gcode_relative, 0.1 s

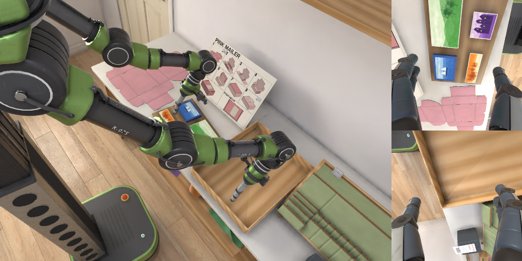R 550 -397 173, 2 1 -100, 100 4 2, 126, tips 0 -75 146, 12 74 147, -12 74 147. L 565 61 173, 2 -1 -100, -100 4 -2, 126, tips 0 75 145, 12 -74 147, -12 -74 147. Base. Camera 130 -643 1089, 34 50 -80, 85 -52 4

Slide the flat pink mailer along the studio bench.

T1 G91 G1 X4.7 Y13.8 Z-1.5 A0.1 B-0.8 C3.5 S126.1
T2 G91 G1 X1.8 Y-1.2 Z-0.9 A-0.1 B-1.6 C-3.3 S126.1
